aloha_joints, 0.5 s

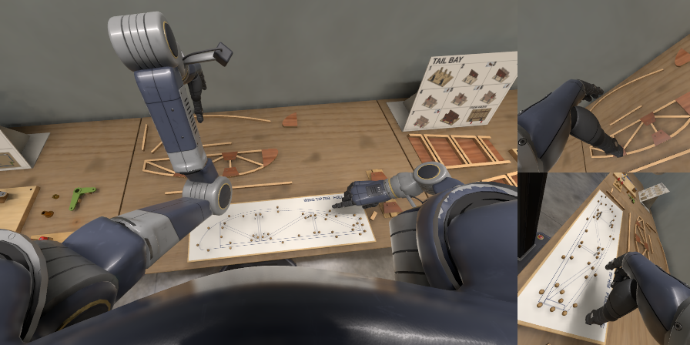R joints 107 69 -119 94 109 -68 -105, 258 -342 77, 2 6 -100, 10 99 6, 63, tips 15 -6 124, 15 102 125, 6 44 74, -10 40 66, -21 39 60. L joints -30 50 17 106 -24 -115 -4, 506 105 352, 0 0 -100, -100 0 0, 96, tips 15 12 123, 21 -106 124, 4 -106 125, -13 -107 122, -28 -104 102. Torso joints 736. Base. Head -6 63. Camera 96 -8 716, 45 -4 -89, -10 -100 0
[-0.521, 0.871, 0.302, 1.850, -0.417, -2.002, -0.065, 1.00, 0.015, 0.012, 0.123, 0.021, -0.106, 0.124, 0.004, -0.106, 0.125, -0.013, -0.107, 0.122, -0.028, -0.104, 0.102, 1.869, 1.209, -2.078, 1.642, 1.900, -1.183, -1.835, 0.66, 0.015, -0.006, 0.124, 0.015, 0.102, 0.125, 0.006, 0.044, 0.074, -0.010, 0.040, 0.066, -0.021, 0.039, 0.060, 0.736, 0.000, 0.000, 0.000, -0.099, 1.099]

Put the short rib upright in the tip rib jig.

[-0.522, 0.863, 0.304, 1.853, -0.415, -1.997, -0.063, 1.00, 0.015, 0.012, 0.123, 0.021, -0.106, 0.124, 0.004, -0.106, 0.125, -0.013, -0.107, 0.122, -0.028, -0.104, 0.102, 1.863, 1.393, -2.277, 1.583, 2.212, -0.917, -1.916, 0.30, 0.017, 0.019, 0.107, 0.016, 0.078, 0.107, 0.006, 0.044, 0.074, -0.010, 0.040, 0.066, -0.021, 0.039, 0.059, 0.738, 0.000, 0.000, 0.000, -0.099, 1.099]
